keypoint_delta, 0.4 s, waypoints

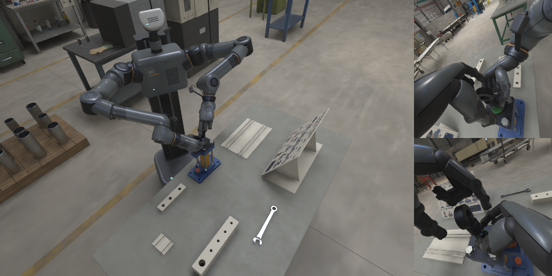R -70 826 819, 50 55 67, 72 16 -67, 8, tips 16 29 123, 25 62 124, 6 44 67, -13 40 59. L -63 757 828, -15 99 -5, 1 5 100, 50, tips 17 -1 124, 28 -91 125, 6 -44 75, -13 -41 66. Base. Camera 1839, -4 70 71, 100 6 0

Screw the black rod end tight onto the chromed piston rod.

R500501499506500496494497506t505530488i498472486m500500497r500501498 L494495507520500499510502509t500500500i500500500m500500500r500500499 B500500500
